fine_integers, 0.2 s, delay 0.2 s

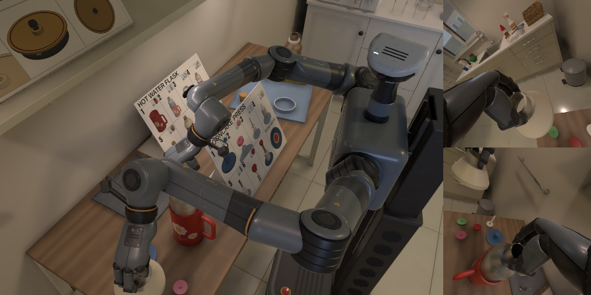R 525 275 290, 0 0 -100, 80 60 0, 31, tips 17 21 123, 25 68 125, 6 69 125, -14 43 56. L 502 571 329, 0 0 -100, 16 -99 0, 42, tips 17 -17 123, 26 -76 125, 6 -75 124, -14 -43 56. Base. Camera 212 836 1055, 23 -67 -71, -95 -33 0
52468,27454,29008,13967,28079,-18,3135,1678,2063,12328,2547,6844,12452,560,6850,12482,-1354,4255,5624,50229,57086,32888,31303,2600,2,4242,1663,-1691,12331,2621,-7631,12472,560,-7535,12428,-1358,-4294,5601,0,0,0

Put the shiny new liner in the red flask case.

52420,27408,23916,13977,28086,11,1645,2058,5440,11148,2447,5234,11951,560,5140,11778,-1338,4219,5668,50201,57078,32923,31309,2601,5,2752,2098,-5411,11218,2520,-5518,11972,560,-5931,11924,-1342,-4251,5639,1,0,5
